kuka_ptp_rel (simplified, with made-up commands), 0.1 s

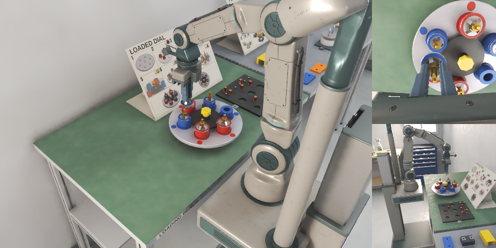R joints -8 1 -12 121 0 58 -12, 419 -26 193, 0 0 -100, 14 -99 0, 15. Torso joints 488. Base. Camera -211 710 885, 50 -58 -64, -76 -65 0

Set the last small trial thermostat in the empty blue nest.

PTP_REL {A1 2.07, A2 -1.49, A3 -2.11, A4 1.56, A5 -0.60, A6 -0.17, A7 -3.85}
GRIP(0.3)
